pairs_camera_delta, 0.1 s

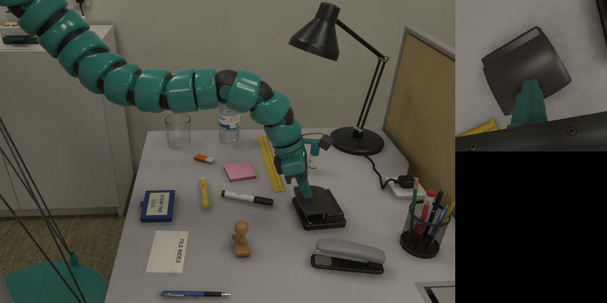R 189 100 965, 37 83 42, -15 51 -85, 0. Camera 1396, 1 -86 -51

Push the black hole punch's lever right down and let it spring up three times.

position x=-2 y=+6 z=+3 rotation rx=+0.2 ry=-0.4 rz=+0.8 grip=+1
